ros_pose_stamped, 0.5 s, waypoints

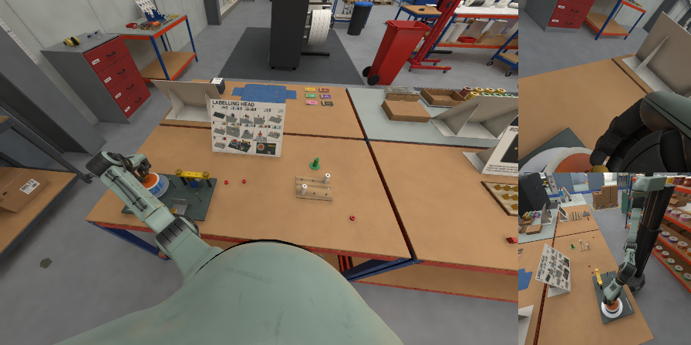R 520 612 122, 3 3 -100, 95 31 4, 21, tips 20 35 149, 31 75 150, 8 76 149, -13 52 67. Base. Head 7 52. Camera 104 10 769, 61 8 -79, 12 -99 0
pose: {position: {x: 0.5197, y: 0.6117, z: 0.1220}, orientation: {x: 0.585, y: 0.811, z: 0.021, w: 0.004}}
gripper: {position: 0.0213}
thumb: {thumb_x: 0.0199, thumb_y: 0.0352, thumb_z: 0.1487}
index: {index_x: 0.0313, index_y: 0.0749, index_z: 0.1502}
middle: {middle_x: 0.0083, middle_y: 0.0763, middle_z: 0.1495}
ring: {ring_x: -0.0134, ring_y: 0.0522, ring_z: 0.0674}
base: {forward: 0.0000, left: 0.0000, turn_left: 0.000}
head: {pan: 0.125, tilt: 0.907}

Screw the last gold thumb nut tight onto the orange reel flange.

pose: {position: {x: 0.5263, y: 0.6109, z: 0.1235}, orientation: {x: 0.740, y: 0.672, z: 0.014, w: 0.017}}
gripper: {position: 0.0207}
thumb: {thumb_x: 0.0207, thumb_y: 0.0348, thumb_z: 0.1488}
index: {index_x: 0.0312, index_y: 0.0757, index_z: 0.1502}
middle: {middle_x: 0.0083, middle_y: 0.0773, middle_z: 0.1495}
ring: {ring_x: -0.0134, ring_y: 0.0523, ring_z: 0.0675}
base: {forward: -0.0001, left: 0.0000, turn_left: 0.000}
